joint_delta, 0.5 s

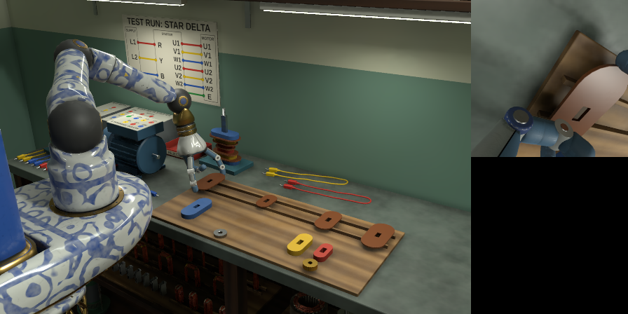R joints -57 73 -60 99 60 51 65, 517 70 22, 0 -25 -97, 0 -97 25, 101, tips 0 27 98, 67 35 145, -64 35 146. Torso joints 588. Base. Camera -528 -857 693, 73 55 -39, 59 -81 -3

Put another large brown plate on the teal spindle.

R467416458541441500382485t500500500i490498502m512498502 T499 B500500500
